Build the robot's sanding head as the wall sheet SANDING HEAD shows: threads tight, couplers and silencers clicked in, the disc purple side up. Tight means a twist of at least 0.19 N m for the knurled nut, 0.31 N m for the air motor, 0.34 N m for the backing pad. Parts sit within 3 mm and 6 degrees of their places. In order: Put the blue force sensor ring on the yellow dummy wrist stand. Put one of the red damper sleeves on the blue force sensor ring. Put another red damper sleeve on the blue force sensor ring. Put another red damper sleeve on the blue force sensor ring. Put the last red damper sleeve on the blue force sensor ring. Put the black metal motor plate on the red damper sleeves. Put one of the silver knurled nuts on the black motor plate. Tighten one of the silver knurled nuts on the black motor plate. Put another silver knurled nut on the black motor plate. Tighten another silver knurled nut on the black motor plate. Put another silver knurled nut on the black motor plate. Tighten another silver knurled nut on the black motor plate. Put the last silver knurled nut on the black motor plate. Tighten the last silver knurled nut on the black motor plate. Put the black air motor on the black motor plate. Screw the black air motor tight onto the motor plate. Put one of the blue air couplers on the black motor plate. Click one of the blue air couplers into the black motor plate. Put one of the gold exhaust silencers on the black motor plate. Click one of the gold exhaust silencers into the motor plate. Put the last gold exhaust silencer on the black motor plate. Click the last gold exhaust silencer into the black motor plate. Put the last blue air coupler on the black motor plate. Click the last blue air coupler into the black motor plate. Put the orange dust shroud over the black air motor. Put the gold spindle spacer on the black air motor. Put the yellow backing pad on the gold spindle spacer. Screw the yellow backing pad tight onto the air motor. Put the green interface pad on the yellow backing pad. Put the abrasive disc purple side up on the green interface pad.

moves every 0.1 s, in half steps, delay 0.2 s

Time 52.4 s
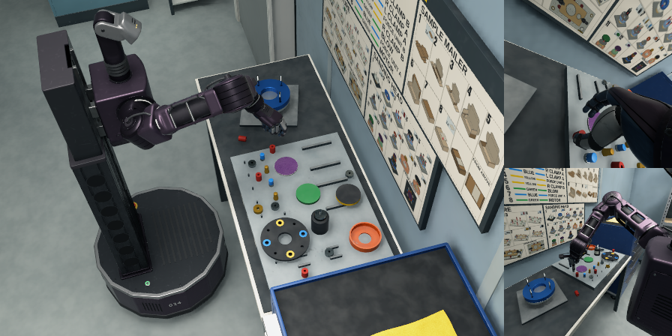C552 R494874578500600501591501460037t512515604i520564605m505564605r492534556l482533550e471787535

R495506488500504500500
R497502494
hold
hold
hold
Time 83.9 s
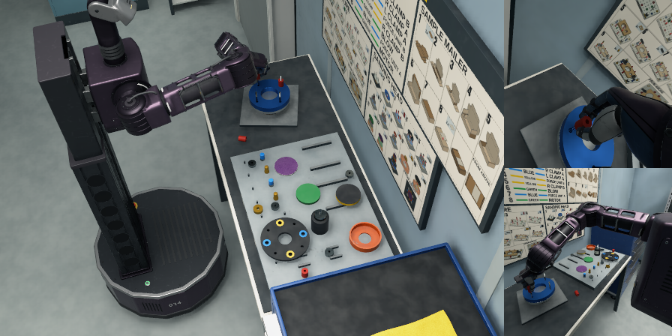C552 R483867641499600503596500528012t513525605i521549606m506551605r491534550l482534546e472798571

R498522500e502530500
R498518500e502530498
R498516500e502524498
R498512500
R498508500
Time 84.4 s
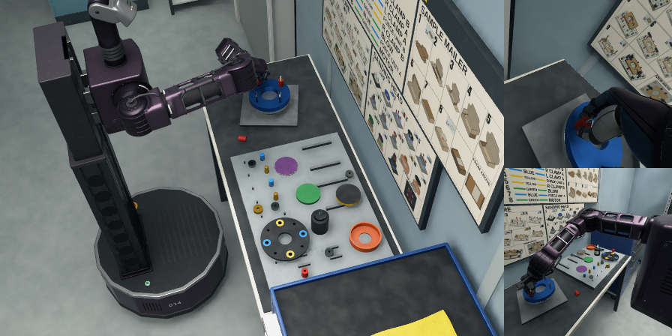C552 R483873640499600503596500528012t513525605i521549606m506551605r491534550l482534546e473804571

R498508500
hold
hold
hold
Rt501503499i499498499m500499499
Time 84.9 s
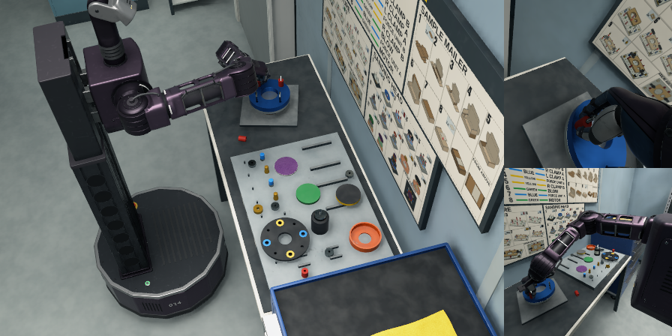C552 R483875640499600503596500528012t513525605i520549606m506551605r491534550l482534546e473805571

Rt500499500i500499500m500499500
Rt500498500i500502500m500502500
Rt500496500i500504500m500504500
Rt500490500i500513500m500511500r500500501l500500501
Ri499514499m500510500r500500502
Rt500495500i499509499l500500502
Rr500500502
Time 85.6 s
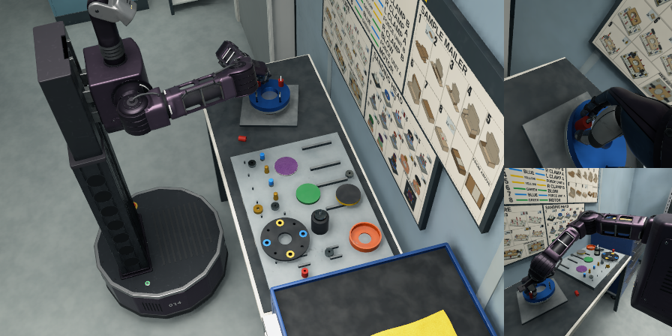C552 R483875640499600503596500528032t512516605i520561606m506561605r491534551l482534546e473805571

hold
Ri500499500r500500502l500500501
Rl500500501
Rr500499502l500499502
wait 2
R498490500
R498480500
R498460502e498458500
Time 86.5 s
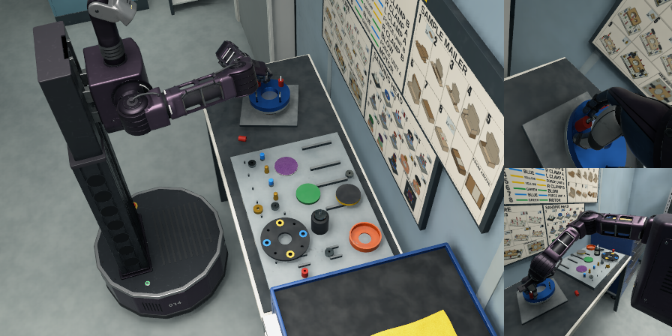C552 R483875640499600503596500528035t512515605i520563605m506563605r491533555l482533550e473805570

R498446500e496442500
R501438492e499442488
R504442478500502500500e500442478
R510458455498506500500e501444466
R516480433498508500500e506458450
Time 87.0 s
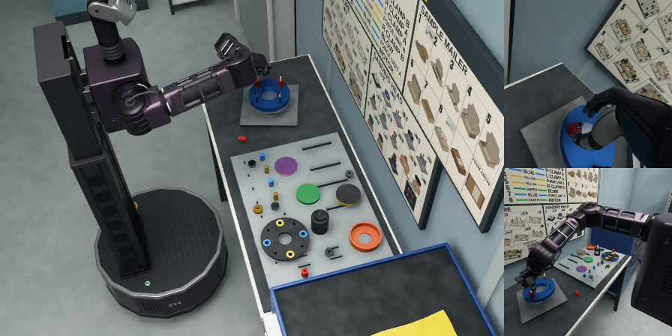C552 R483865640499600503596500528035t512515605i520563605m506563605r491533555l482533550e473796570

R519494421498508500500
R519498417498508500500
R519498417498508502500e509482435
R519498417496508500500e501468442
R519496417496510500500e497468442
